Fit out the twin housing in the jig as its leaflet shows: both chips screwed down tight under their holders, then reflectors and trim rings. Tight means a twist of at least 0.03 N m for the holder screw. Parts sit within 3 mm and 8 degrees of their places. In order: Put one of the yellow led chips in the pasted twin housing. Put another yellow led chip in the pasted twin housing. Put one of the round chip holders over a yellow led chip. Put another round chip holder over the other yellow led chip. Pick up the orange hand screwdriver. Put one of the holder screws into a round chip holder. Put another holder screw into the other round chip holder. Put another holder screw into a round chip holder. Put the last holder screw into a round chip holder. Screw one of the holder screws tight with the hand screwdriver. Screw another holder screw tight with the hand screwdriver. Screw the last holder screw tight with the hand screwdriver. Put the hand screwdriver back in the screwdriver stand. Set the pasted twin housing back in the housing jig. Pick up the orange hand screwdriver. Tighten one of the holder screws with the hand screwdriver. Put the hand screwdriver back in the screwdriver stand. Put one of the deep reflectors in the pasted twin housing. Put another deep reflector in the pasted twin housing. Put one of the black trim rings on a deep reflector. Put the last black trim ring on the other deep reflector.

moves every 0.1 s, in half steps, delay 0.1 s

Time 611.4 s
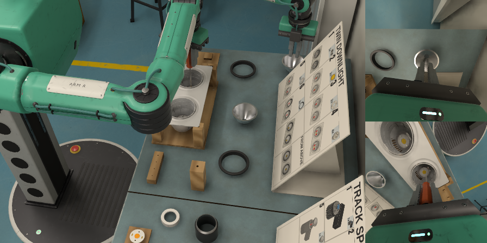C548 R493737522498600499417499555025e471690433 L577753545500600500594500465009e496698590

R498500499500512500500
R499498497500512500500
R496498499501512498500
R496500499501512498500
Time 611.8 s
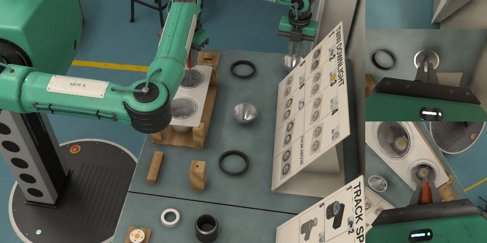C548 R493737522498600499422499562025e471690433 L577753545500600500594500465009e496698590

R498500499500512500500
R498498499500512500500
R498498499500512500500
R498498499500510500500
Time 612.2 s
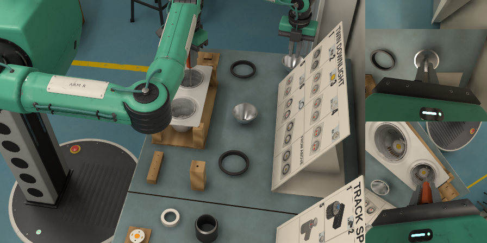C548 R493737522498600499428499569025e471690433 L577753545500600500594500465009e496698590

R498500499500512500500
R496500499501512498500
R496500499501512498500
R498500499500512500500
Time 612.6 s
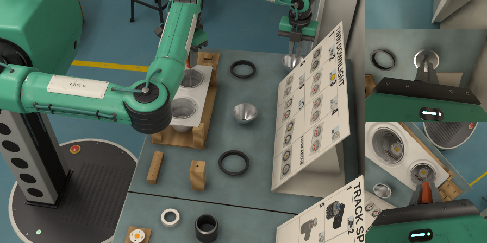C548 R493737522498600499434499575025e471690433 L577753545500600500594500465009e496698590

R498498499500512500500
R498498499500510500500
R498500499500512500500
R498498499500512500500
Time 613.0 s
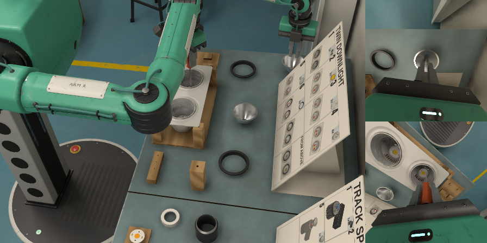C548 R493737522498600499441499580025e471690433 L578753545500600500594500465009e496698590

R498498499500512500500
R496498499501512498500
R496498499501512498500
R498500499500512500500
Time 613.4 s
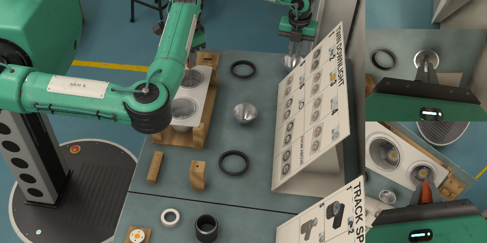C548 R493737522498600499448499586025e471691433 L578753545500600500594500465009e496698590

R498500499500512500500
R498500499500512500500
R498498499500512500500
R498498499500512500500
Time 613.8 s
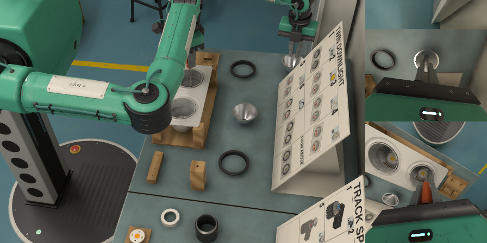C548 R493737522498600500456499590025e471691433 L578753545500600500594500465009e496698590

R498498499500496500500
hold
hold
hold
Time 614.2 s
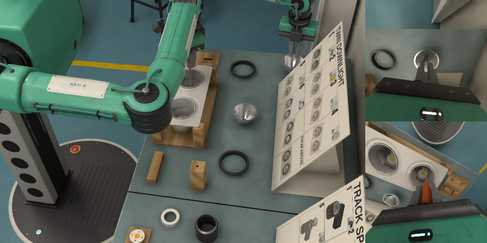C548 R493737523497600499456499590025e471691433 L578753545500600500594500465009e496698590

hold
hold
R498502499
hold
R498504499
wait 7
R498502499
hold
R498504499
R498506499
hold
R496506499501508498500
R496506499501522498500
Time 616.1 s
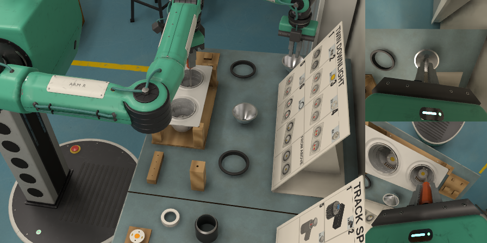C548 R493737523497600499456499590025e471691434 L577753545500600500594500465009e496698590

R498508499500532500500
R498506499500536500500
R498506499500536500500
R498506499500536500500
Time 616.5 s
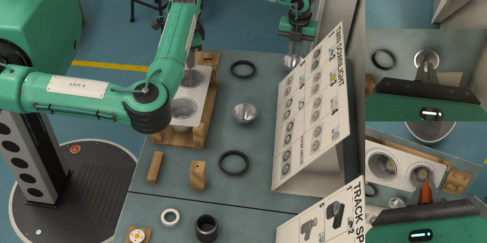C548 R493737523498600500475500597025e471691433 L577753545500600500594500465009e496698590

R498506499500538500500
R498508499500538500500
R496506499501536498500
R496506499501536498500
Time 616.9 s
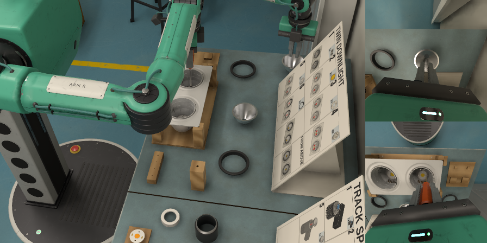C548 R493737523497600500502500600025e471691433 L577753545500600500594500465009e496698590

R499506497502536501500
R499506497502536501500
R498508499500538500500
R497506501498538499500
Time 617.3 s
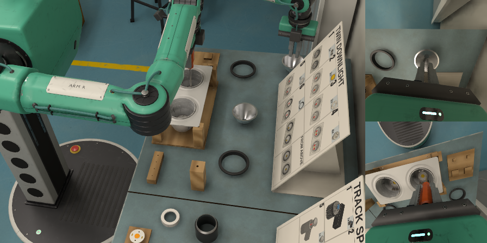C548 R493737522497600501528499596025e471691432 L577753545500600500594500465009e496698590

R496506499500536500500
R496506499500536500500
R496506499500538500500
R496508499500538500500
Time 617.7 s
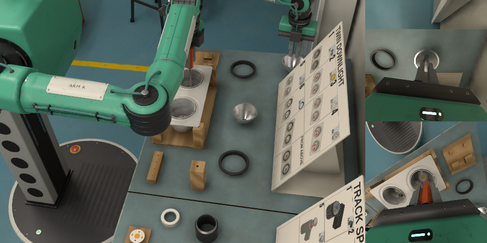C548 R493737523498600501552500585025e471691432 L577753545500600500594500465009e496698590

R496506499500536500500
R496506499500536500500
R499506497501536503500
R499508497501538503500
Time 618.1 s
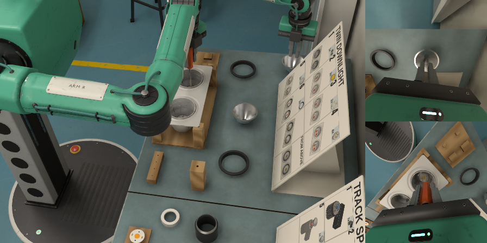C548 R493737523499600502573499568025e471691432 L577753545500600500594500465009e496698590

R496506499500538500500
R497506497500536500500
R501502498499526502500
R501496498499510502500
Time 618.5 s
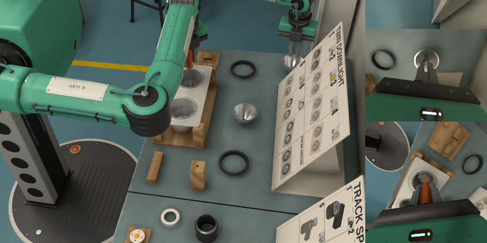C548 R493737523500600502588499547025e470691432 L577753545500600500594500465009e496698590

R499496497500496500500
R497496497501492498500
R497496497501494498500
R497494497
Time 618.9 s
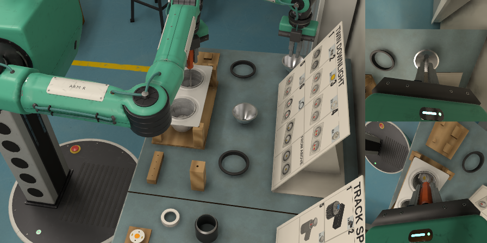C548 R493737522499600503589500545025e470691432 L578753545500600500594500465009e496698590

R499494497
R498494499
R496494499
R496496499
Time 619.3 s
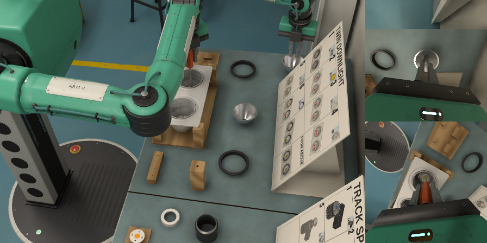C548 R493736522499600503588500547025e470691431 L578753545500600500594500465009e496698590

hold
hold
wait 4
R497496501498480499500
R498496499498444499500
